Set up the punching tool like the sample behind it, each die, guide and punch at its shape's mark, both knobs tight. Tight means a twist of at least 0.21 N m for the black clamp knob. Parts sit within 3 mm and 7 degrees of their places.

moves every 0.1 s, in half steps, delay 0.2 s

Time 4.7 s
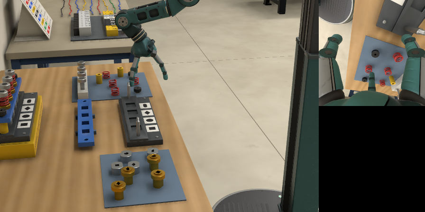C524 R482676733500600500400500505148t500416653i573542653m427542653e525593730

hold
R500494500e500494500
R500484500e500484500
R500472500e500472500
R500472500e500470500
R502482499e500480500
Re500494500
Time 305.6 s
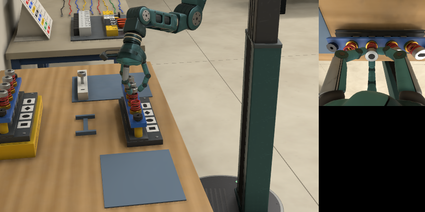C524 R475661661501600500536500593029t500477652i519511652m480512652e524615727

Rm510490495
Rm510490495
Rm510490495
Rm510490495
R498500501t500506498i490494495m507493496
Rt500502499i497498499m502498499
R498498501t500499500i501500500m499500500
Rt500499500i501501500m499501500
R500492500t500498500i502501500m499501500
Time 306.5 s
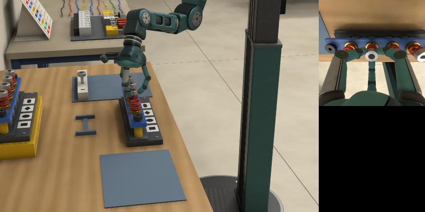C524 R475662661501600499536500593031t500476652i520511652m479512652e524615727

R500474500t500498500i502501500m498501500
R495454507t500494500i506504500m495503500
R479442531500506500500t500492500i508505500m493504500
R461444562502510499500t500493500i507504500
R442462589502514499500
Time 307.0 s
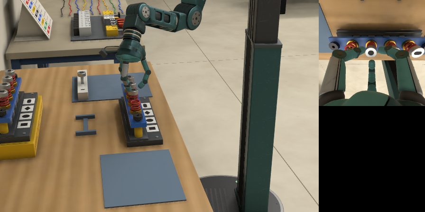C524 R474656662500600499537501593041t500471652i524514652m475515652e524615726

R431482604500518500500i502501500
R427496609501520502500
R427498609503520500500
R429500608503520500500
R427500606501522502500
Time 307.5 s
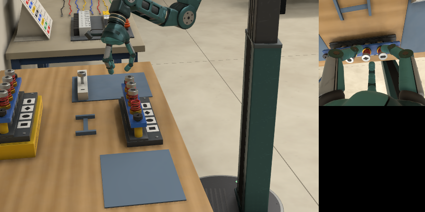C524 R457649689500600500551500586052t500466652i530517652m470517652e518616736

R426500607501522502500
R426498607500522500500
R427498609500522500500
R427500609501522502500
R427502609503520500500
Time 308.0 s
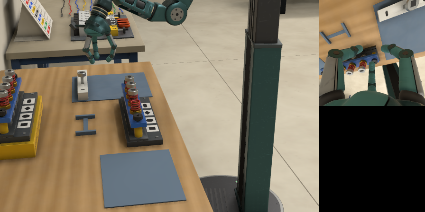C524 R438649716501600499567500574052t500466652i530517652m470517652e509614746

R429506605503516500500
R431518604501514502500
R438538594501512502500
R460568561500508500500
R482588526
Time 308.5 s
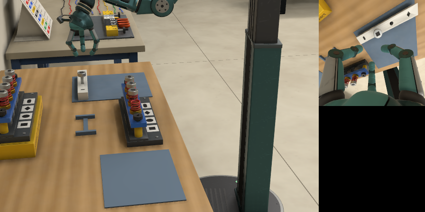C524 R420653743501600500577499564052t500466652i530517652m470517652e498607756

R498580504
R502558499
R502532499
R502516499
hold
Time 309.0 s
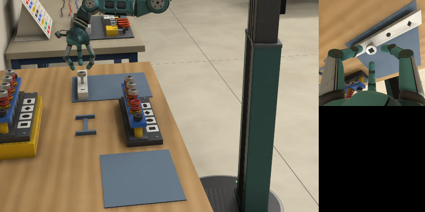C524 R418670746501600500578499563052t500466652i530517652m470517652e497606758

hold
hold
R502512496500500503500t500502500i497499500m503498500
R503524495t500504500i496498500m504498500
R505530496i496498500m504498500
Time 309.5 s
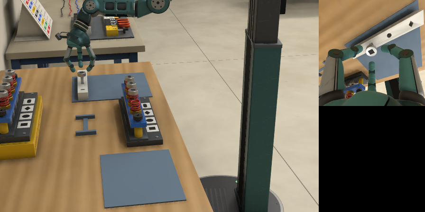C524 R418671746500600500578500563051t500466652i529517652m471517652e497606757

R502526499t500504500i496498500m504498500
R500516500t500504500i496498500m504498500
R500506500500502500500t500501500i499500500m501500500
Rt500502500i495497499m505497499
Ri499499500m501499500
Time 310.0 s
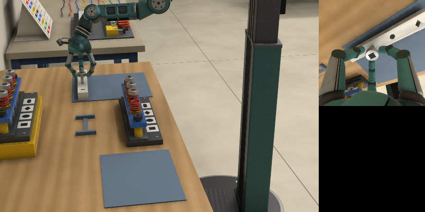C524 R418676746500600500578500563039t500472652i524514652m476514652e497606757

Ri497498499m503498499
Ri499500501m501500501
Rt500504501i497498501m503498501
Rm503498501
Rt500504500i495497500m505497500
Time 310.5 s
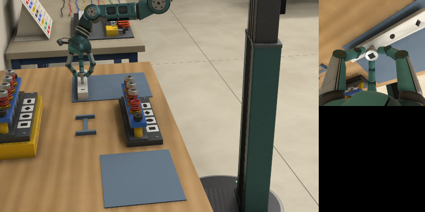C524 R418676746500600500578500562033t500474652i521512653m479512653e497606757

Rt500503499i495497498m505497498
Rt500507497i490494495m510495495
R500502500t500511495i485492492m514492492
R500496500m514492492
R500476500
R500448500m513492493
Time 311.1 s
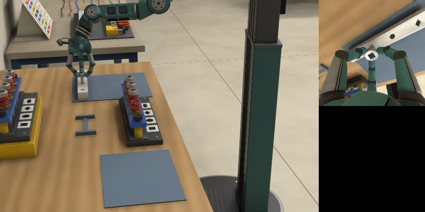C524 R418676746500600500578500562028t500477652i519511653m481511652e497606757

R497414500
R500388500
R500372500
R502370496500498500500
R513382476500486500500
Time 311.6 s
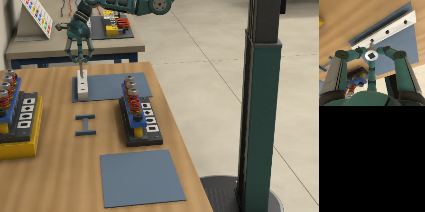C524 R419654746499600500578501562028t500477652i519511653m481511652e498607757

R530404449500474497500
R549438416500462497500
R560468394500456497500
R566490386502452499500
R564496390499450498500
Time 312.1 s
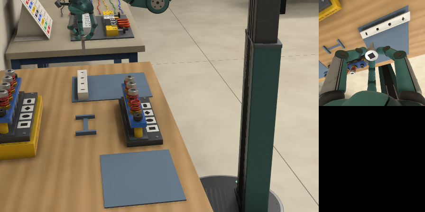C524 R427634731499600500561500579028t500477652i519511653m481511652e497606751

R561500399499450498500
R556500402499452498500
R557500404499452498500
R556498405499450498500
R556498405500450500500
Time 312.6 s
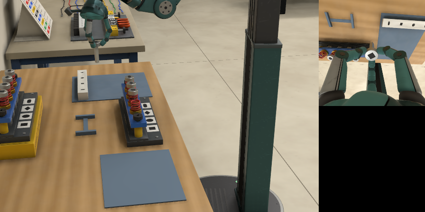C524 R443634705500600500523500597028t500477652i519511653m481511652e502608740

R555498404500450500500
R557498404499452498500
R557498404499452498500
R559500400499452498500
R561498396500452500500
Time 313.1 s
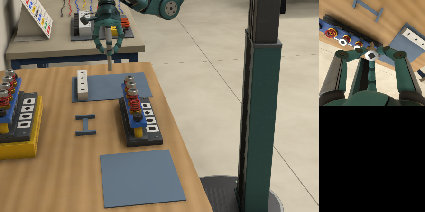C524 R457634680500600500479500598028t500477652i519511653m481511652e504605728

R566500389500452500500
R566504389499456498500
R562516397497464500500
R553528411497472500500
R536540443498484501500
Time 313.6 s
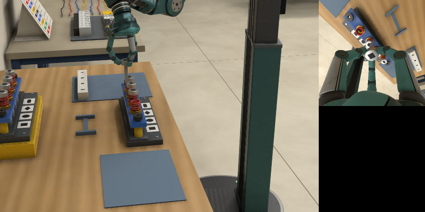C524 R472635655500600501445500584028t500477652i519511653m481511652e506599715

R515542474
R502532496
R498516501499500498500
R500506503
hold
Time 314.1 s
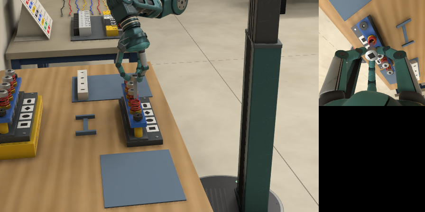C524 R478644645500600500437500578028t500477652i519511653m481511652e510596708

R500500500
hold
hold
Rt500511495i486491493m512493494
hold
hold
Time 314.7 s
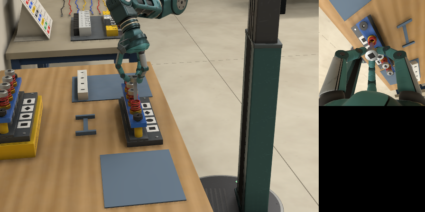C524 R478644645500600500437500578028t500477652i519511653m481511652e509596708

R498500501500502500500
R498502501497504500500i486491493
R497504503496504498500i486491493
R498506501i486491492
R498508501i486491492
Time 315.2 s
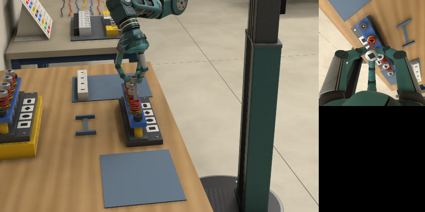C524 R478645645501600499439502579028t500477652i519511653m481511652e510597709

R500510500i487491493
R501512502i487491493
R501510502i487491493
R500510500i487491493
R500510500i487491493
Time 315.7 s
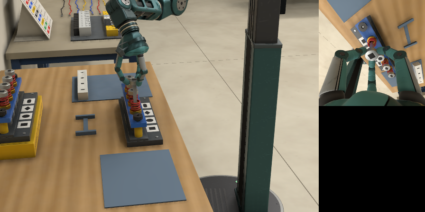C524 R478648645501600498439502579028t500477652i519511652m481511652e510597710

R500510500i487491493
R500510500i487491493
R500510500i487491493
R500510500i487491493
R501510502i487491493
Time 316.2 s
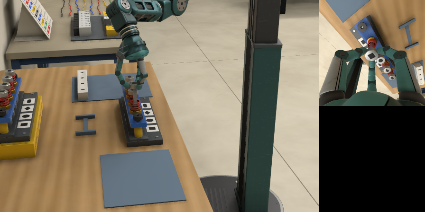C524 R477650645501600498439502579028t500477652i519511652m481511652e510597710

R501510502i487491493
R500510500i487491493
R500510500i487491493
R500510500i487491493
R500510500i487491493
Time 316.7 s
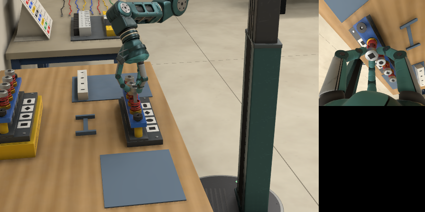C524 R478653645501600498439502579028t500477652i519511652m481511652e510598710

R500510500i487491493
R498508501i487491493
R498510501i487491493
R500510500i487491493
R500510500i487491493
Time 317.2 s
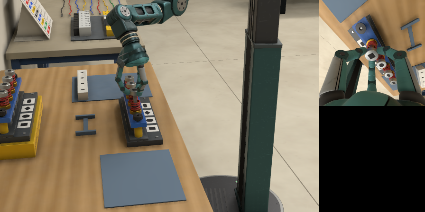C524 R477657645501600498439502579028t500477652i519511652m481511652e510598710

R500510500i487491493
R500510500i487491493
R500510500i487491493
R501510502i487491493
R500510500i487491493
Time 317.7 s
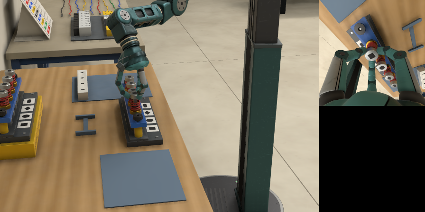C524 R478660645501600498439502579028t500477652i519511652m481511652e510597710

R500510500i487490493
R500510500i487490493
R501508502i487490493
Ri487490493
R500500500i487490493
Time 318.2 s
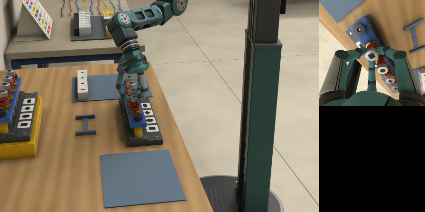C524 R478662645501600498439502579028t500477652i519511652m481511652e510597709

Ri487490493
Ri487490493
Rt500505498i493495497m506496498
Rt500499500i499500500m501500500
R500498500i501500500m499500500
R500496500t500499500i501501500m499501500
R500486500t500498500i502501500m498501500
R500468500501500502500t500498500m498501500
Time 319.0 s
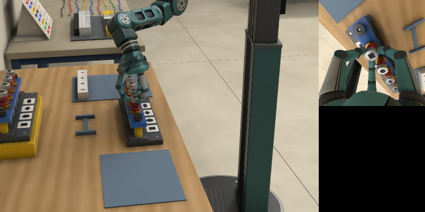C524 R478662645501600498439502579032t500475652i521512653m480512653e510597709

R504446507501504502500t500492500i507504500m492505500
R510428515503512500500t500487500i512507500m488507500
R522426532503518500500t500488500i512507500m488507500
R534438550503524500500
R543454566503526500500
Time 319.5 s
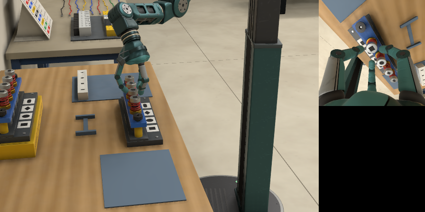C524 R479650647500600499443501582054t500464653i530517653m470517653e512601712

R548462572502526499500
R544468567502522499500
R537476555502516499500
R523484536502510499500
R510494515
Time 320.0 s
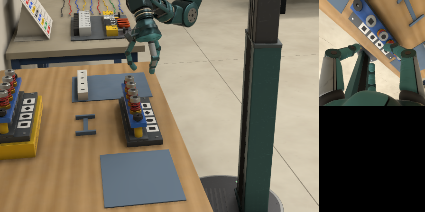C524 R489639663499600499461500592065t500459652i535520653m465520653e522613724

R503500503
hold
hold
hold
hold
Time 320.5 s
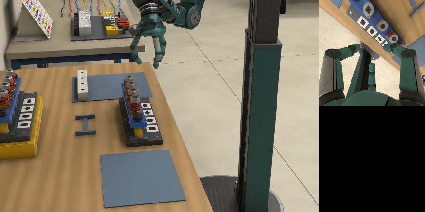C524 R491638666500600500464500593065t500459652i535520653m465520653e523614725

hold
hold
hold
hold
hold
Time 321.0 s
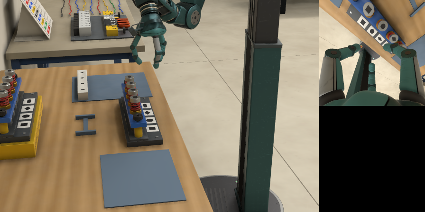C524 R491638666500600500464500593065t500459652i535520653m465520653e523614725

hold
hold
hold
hold
hold
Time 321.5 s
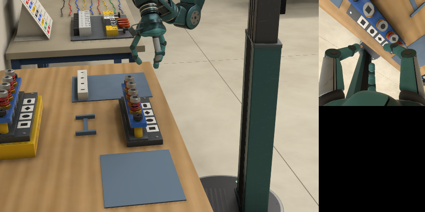C524 R491638666500600500464500593065t500459652i535520653m465520653e523614725

done
